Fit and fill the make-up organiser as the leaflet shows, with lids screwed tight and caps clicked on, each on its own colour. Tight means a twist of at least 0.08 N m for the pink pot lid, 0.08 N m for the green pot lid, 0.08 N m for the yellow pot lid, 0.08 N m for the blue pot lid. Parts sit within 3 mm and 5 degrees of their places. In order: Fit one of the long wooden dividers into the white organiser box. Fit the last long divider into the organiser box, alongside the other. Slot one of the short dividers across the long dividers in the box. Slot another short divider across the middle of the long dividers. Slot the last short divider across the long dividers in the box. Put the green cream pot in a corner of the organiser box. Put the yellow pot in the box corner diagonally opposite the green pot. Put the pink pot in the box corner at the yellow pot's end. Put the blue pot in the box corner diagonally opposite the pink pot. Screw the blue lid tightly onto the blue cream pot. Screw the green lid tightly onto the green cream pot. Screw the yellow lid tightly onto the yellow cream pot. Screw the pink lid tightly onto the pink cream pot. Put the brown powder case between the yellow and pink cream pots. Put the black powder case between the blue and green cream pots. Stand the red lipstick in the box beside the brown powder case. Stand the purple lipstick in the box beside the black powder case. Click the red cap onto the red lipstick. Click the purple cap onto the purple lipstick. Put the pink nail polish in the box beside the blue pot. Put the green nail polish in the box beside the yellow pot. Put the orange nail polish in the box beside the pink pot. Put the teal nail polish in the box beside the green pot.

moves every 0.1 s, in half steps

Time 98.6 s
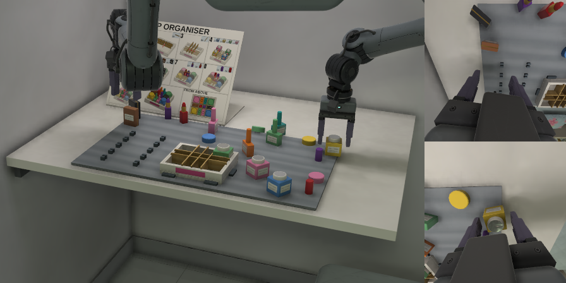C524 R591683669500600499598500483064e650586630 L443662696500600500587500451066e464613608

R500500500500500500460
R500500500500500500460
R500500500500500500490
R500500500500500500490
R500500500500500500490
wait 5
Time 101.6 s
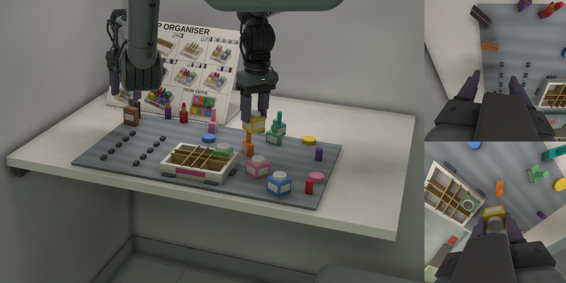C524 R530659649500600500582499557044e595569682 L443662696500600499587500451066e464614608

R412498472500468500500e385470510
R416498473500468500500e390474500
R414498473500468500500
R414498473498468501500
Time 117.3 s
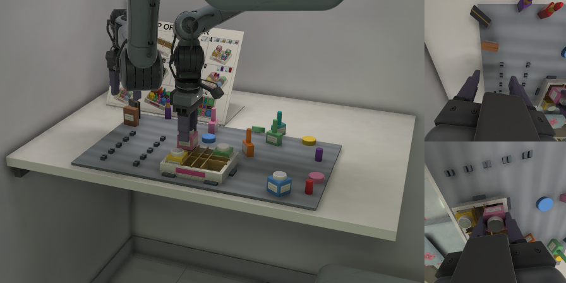C524 R489674652500600500534500594043e552571671 L443662696500600499587500451066e464613608

R500510500
R500510500
R500512500
R500512500
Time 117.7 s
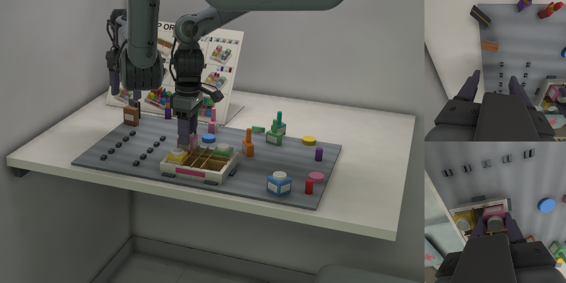C524 R489677652500600500533500594043e551572670 L443662696500600500587500451066e464613608

R500510500
R500510500
R500510500
R500510500e502512493
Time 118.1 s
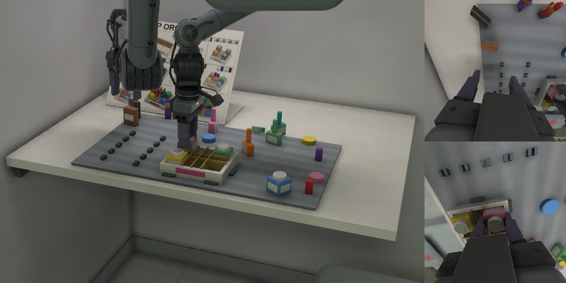C524 R489679652500600500534500594043e551573669 L443662696500600499587500451066e464613608

R500510500
R500510500e506518492
R500510500
R502510499
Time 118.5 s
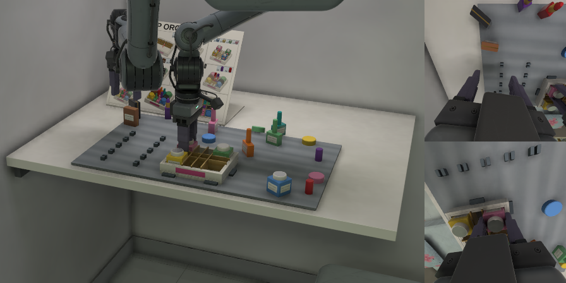C524 R489681652500600500534500594043e552576667 L443662696500600499587500451066e464613608

R500500500
hold
R500500500
hold
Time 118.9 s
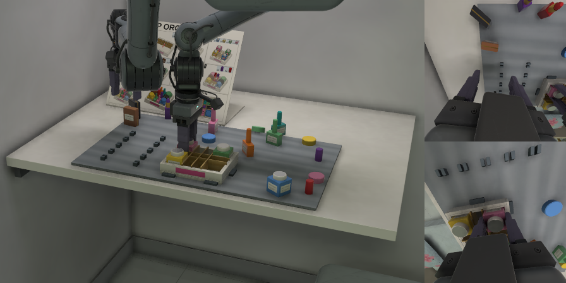C524 R489681652500600500534500594043e552576667 L443662696500600499587500451066e464613608

hold
hold
R500500500500500500519
hold
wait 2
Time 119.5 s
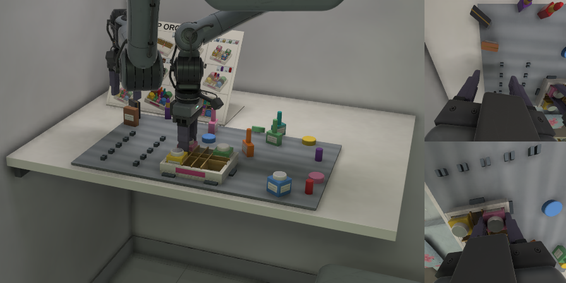C524 R489681652500600500534500594044e552576667 L443662696500600500587500451066e464613608

hold
hold
hold
hold
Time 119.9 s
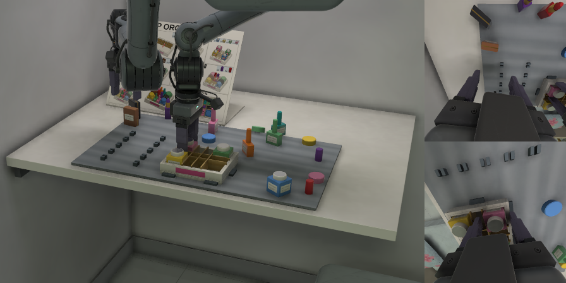C524 R489681652500600500534500594062e552576667 L443662696500600500587500451066e464613608

hold
R500490500
R502480499
R502464499500498500500
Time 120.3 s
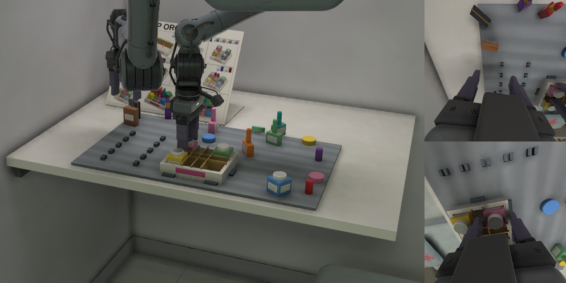C524 R489679652500600500533500594062e553575668 L443662696500600499587500451066e464613608

R507454494500496500500
R528462480500486500500
R550480464499476498500
R562494454499470498500
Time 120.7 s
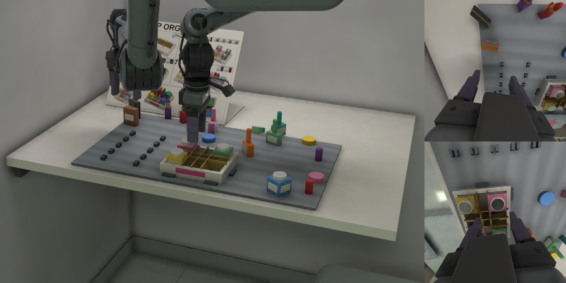C524 R497671646501600500521500598062e558573673 L443662696500600500587500451066e464613608

R561500451500470500500e531498515
R562500453500470500500
R562500454500468500500
R562500453500470500500
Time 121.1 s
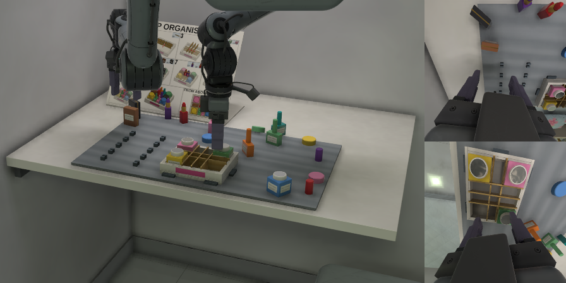C524 R511671636500600501497499600062e565573676 L443662696500600500587500451066e464613608

R562500453499470498500
R562500453499470498500
R562500454500470500500
R562502454500470500500e514500505
